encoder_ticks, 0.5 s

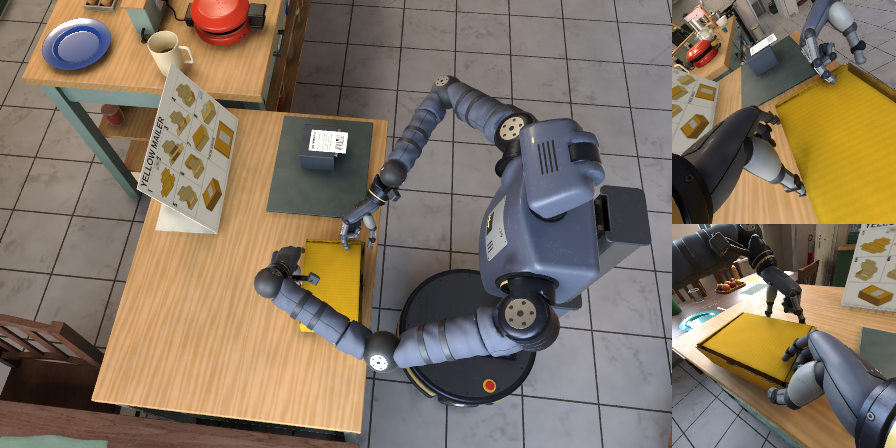R joints 47 51 -73 123 37 -35 80, 444 -25 946, -11 67 -73, 97 23 7, 32, tips 15 13 124, 15 76 125, 7 44 75, -10 41 66, -22 39 60. L joints 58 13 -42 58 78 -89 -54, 594 62 931, -17 -1 -98, -6 100 0, 72, tips 15 12 123, 15 -106 123, 6 -44 74, -10 -41 66, -21 -39 59. Torso joints 733. Base. Camera 398 551 2304, 8 -42 -90, -99 -13 -3
2577,2633,1222,3450,2473,1650,2954,32,15,13,124,15,76,125,7,44,75,-10,41,66,-22,39,60,2709,2201,1576,2705,2940,1034,1430,72,15,12,123,15,-106,123,6,-44,74,-10,-41,66,-21,-39,59,733,0,0,2048

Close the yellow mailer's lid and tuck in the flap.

2566,2629,1221,3447,2453,1652,2953,34,15,13,124,14,80,125,7,44,75,-10,41,66,-22,39,60,2714,2198,1576,2694,2941,1033,1426,72,15,12,123,16,-105,123,6,-44,74,-10,-41,66,-22,-39,60,732,0,0,2048
